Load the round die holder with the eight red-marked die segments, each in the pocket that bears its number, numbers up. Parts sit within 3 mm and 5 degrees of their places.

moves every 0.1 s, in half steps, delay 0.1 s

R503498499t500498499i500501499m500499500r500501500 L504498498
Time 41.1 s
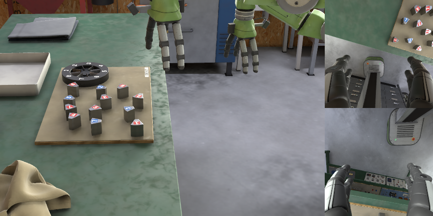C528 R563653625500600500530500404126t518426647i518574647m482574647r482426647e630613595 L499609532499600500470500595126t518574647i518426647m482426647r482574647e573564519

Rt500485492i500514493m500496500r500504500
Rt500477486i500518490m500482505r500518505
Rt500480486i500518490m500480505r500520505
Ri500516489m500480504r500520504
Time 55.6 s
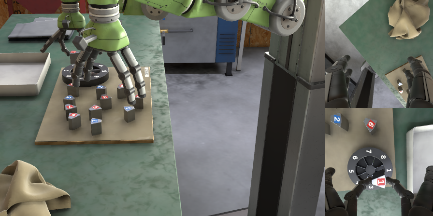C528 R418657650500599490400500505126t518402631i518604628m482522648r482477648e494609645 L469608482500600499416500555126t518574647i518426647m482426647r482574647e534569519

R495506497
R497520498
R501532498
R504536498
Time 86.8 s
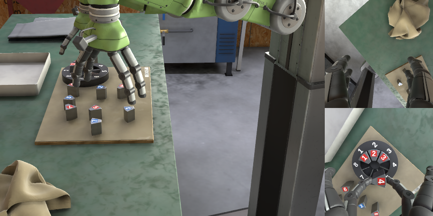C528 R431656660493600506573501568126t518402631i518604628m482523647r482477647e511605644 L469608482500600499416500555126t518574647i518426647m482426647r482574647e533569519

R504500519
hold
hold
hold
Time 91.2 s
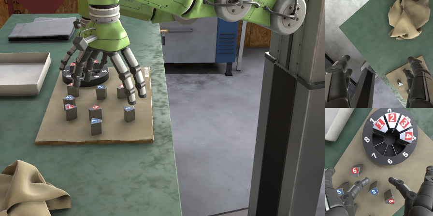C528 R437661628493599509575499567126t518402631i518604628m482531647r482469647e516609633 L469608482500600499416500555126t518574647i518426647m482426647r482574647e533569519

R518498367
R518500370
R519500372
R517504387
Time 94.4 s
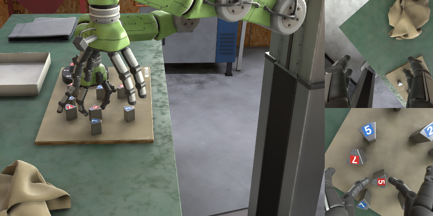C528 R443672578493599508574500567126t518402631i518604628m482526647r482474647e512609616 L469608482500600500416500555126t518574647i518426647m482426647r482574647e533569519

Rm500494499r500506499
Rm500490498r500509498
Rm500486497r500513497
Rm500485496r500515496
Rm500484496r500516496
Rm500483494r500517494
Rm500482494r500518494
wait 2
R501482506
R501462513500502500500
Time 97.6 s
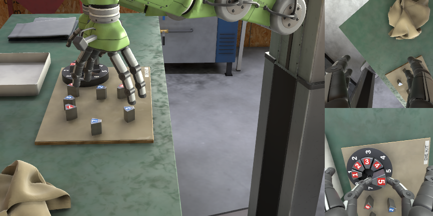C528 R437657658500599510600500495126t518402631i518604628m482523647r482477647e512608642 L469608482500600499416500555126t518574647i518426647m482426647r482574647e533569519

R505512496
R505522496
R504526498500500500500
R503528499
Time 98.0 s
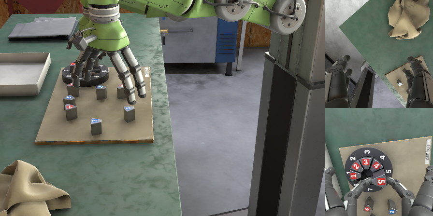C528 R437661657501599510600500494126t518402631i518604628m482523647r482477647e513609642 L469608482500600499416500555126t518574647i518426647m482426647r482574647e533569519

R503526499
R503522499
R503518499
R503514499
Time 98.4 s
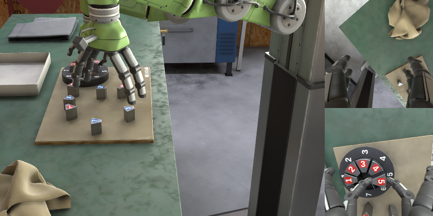C528 R437667657501599510600500494126t518402631i518604628m482523647r482477647e513611642 L469608482500600499416500555126t518574647i518426647m482426647r482574647e533569519

R503510499
hold
hold
hold
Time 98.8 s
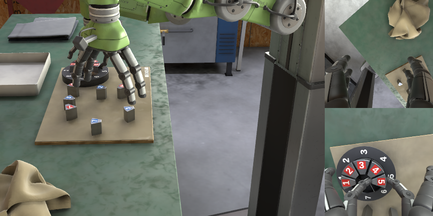C528 R437669657501599510600500494126t518402631i518604628m482523647r482477647e513611642 L469608482500600499416500555126t518574647i518426647m482426647r482574647e533569519

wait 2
Rm500510500r500490500
Rm500512500r500488500
Rm500513500r500487500
R502500501m500507500r500493500
Rm500500499r500500499
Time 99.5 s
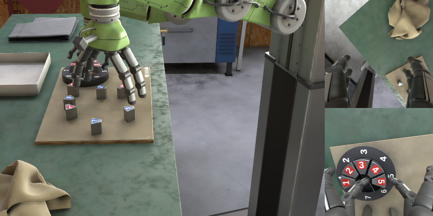C528 R437669657501599510600500494126t518402631i518604628m482534647r482466647e513611642 L469608482500600499416500555126t518574647i518426647m482426647r482574647e533569519

Rm500497499r500503499
hold
Rm500498500r500502500
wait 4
R503498499
hold
hold
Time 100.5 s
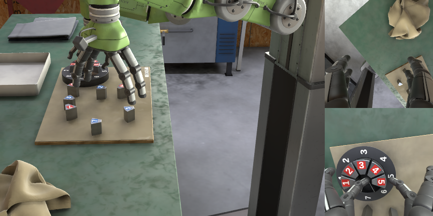C528 R437669657501599510600500494126t518402631i518604628m482531647r482469647e513611642 L469608482500600499416500555126t518574647i518426647m482426647r482574647e533569519

R504486498
R502474494500502500500
R497462479500510500500
R491458461500520500500
R481468436500532500500
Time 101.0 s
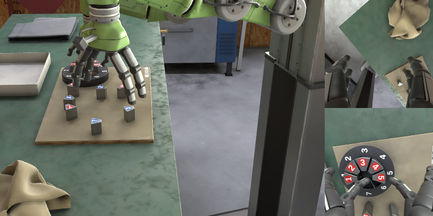C528 R436663654501599510599500490126t518402631i518604628m482531647r482469647e512609641 L469608482500600499416500555126t518574647i518426647m482426647r482574647e533569519

R476484414500542500500
R472496395500550500500
R472500388498554499500
R474506399498550499500
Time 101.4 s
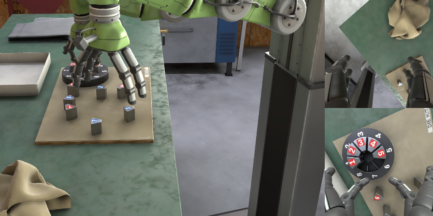C528 R431661636504599510591500460126t518402631i518604628m482531647r482469647e504607634 L469608482500600499416500555126t518574647i518426647m482426647r482574647e533569519

R478510418499540502500
R486514444499528502500
R492512467499516502500
R498508485497508501500
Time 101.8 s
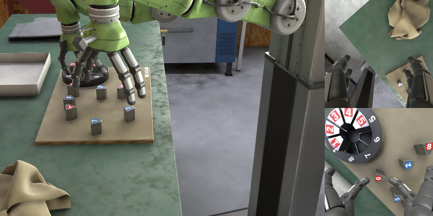C528 R427663620507599509578500437126t518402631i518604628m482531647r482469647e498605629 L469608482500600499416500555126t518574647i518426647m482426647r482574647e534569519

R500502496
hold
hold
R502510501
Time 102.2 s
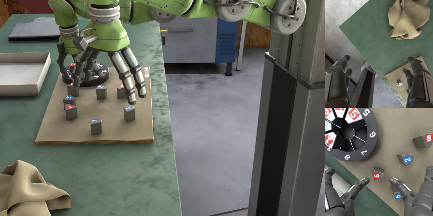C528 R426664619507599508577500436126t518402631i518604628m482531647r482469647e498605629 L469608482500600499416500555126t518574647i518426647m482426647r482574647e534569519

R503520499
R503528499
R503530499
R502526501
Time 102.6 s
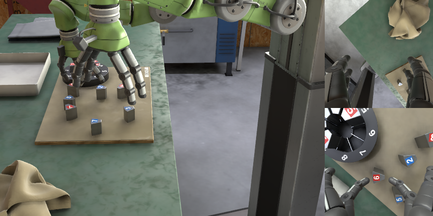C528 R426668619507599508577500436126t518402631i518604628m482531647r482469647e498606629 L469608482500600499416500555126t518574647i518426647m482426647r482574647e534569519

R502516501
hold
hold
hold
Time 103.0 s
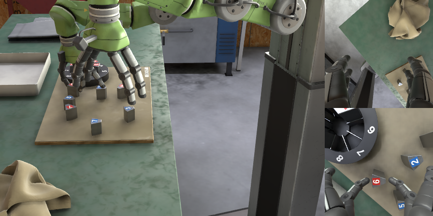C528 R426672619507599508577500436126t518402631i518604628m482531647r482469647e498607629 L469608482500600499416500555126t518574647i518426647m482426647r482574647e534569519

Rm500488500r500512500
R502500501
hold
Rr500508499
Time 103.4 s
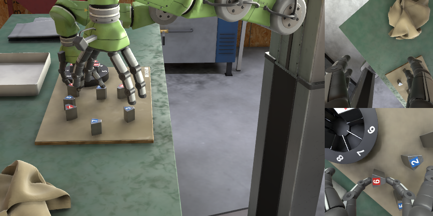C528 R426672619507599508577500436126t518402631i518604628m482523647r482476647e498607629 L469608482500600499416500555126t518574647i518426647m482426647r482574647e534569519

Rm500492499r500512498
Rm500489498r500515497
Rm500485496r500516496
Rm500483494r500518494
Rm500482494
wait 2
R503484502500498500500
R502468504500494500500
R500440507502478501500
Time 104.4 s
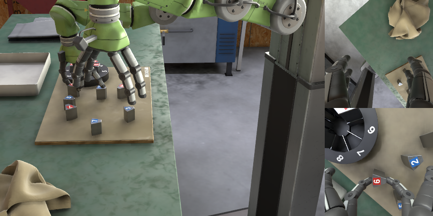C528 R427671619507599508577500436126t518402631i518604628m482523648r482478648e498607629 L469608482500600499416500555126t518574647i518426647m482426647r482574647e534569519

R500424512500460500500
R498432518500436500500
R498454525500418500500
R498476529500406500500
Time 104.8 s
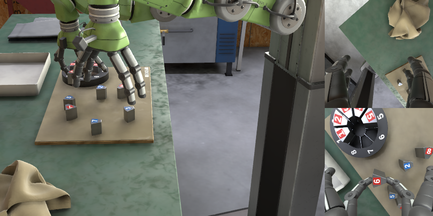C528 R426659621504599509591500459126t518402631i518604628m482523648r482477648e499604629 L469608482500600499416500555126t518574647i518426647m482426647r482574647e534569519

R499488532500402500500
R501496536500400500500
R504498538500400500500
R507498542500400500500
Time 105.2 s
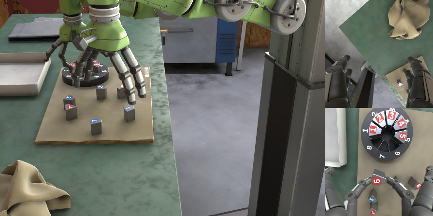C528 R425656628497599510597500526126t518402631i518604628m482523648r482477648e503604632 L469608482500600500416500555126t518574647i518426647m482426647r482574647e534569519

R508498543500400500500
R511498542500402500500
R512498538500402500500
R513496532499402502500
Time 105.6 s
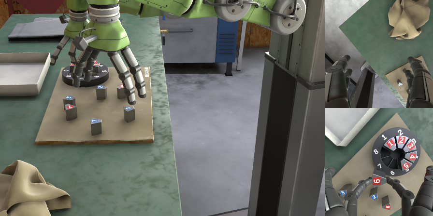C528 R427657638491600505549500587126t518402631i518604628m482523648r482477648e509605637 L469608482500600500416500555126t518574647i518426647m482426647r482574647e534569519

R513496527499400502500
R515496521500400500500
R514498516500402500500
R512498510500418500500
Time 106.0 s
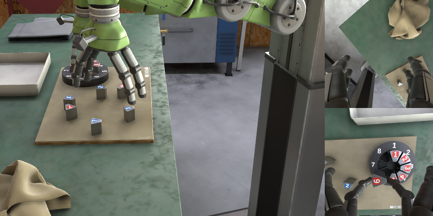C528 R429657643490599498481500598126t518402631i518604628m482523648r482478648e512604640 L469608482500600499416500555126t518574647i518426647m482426647r482574647e533569519

R511498509500434500500
R508498505501448498500
R507500504501460498500
R506498502500476500500
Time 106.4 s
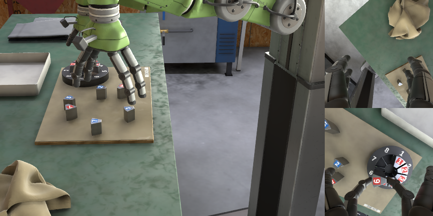C528 R430657644492600494439500579126t518402631i518604628m482523648r482477648e512597641 L469608482500600499416500555126t518574647i518426647m482426647r482574647e533569519

R509498501500490500500
Re500460500
R503496499500500500500e496474500 Le497502498
Re496484500
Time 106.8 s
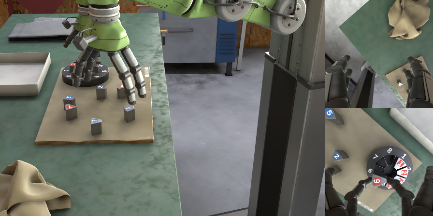C528 R430657645493600493433500575126t518402631i518604628m482523648r482478648e512589641 L469608482500600499416500555126t518574647i518426647m482426647r482574647e533569519

hold
hold
R503504502499498502500
R503512502
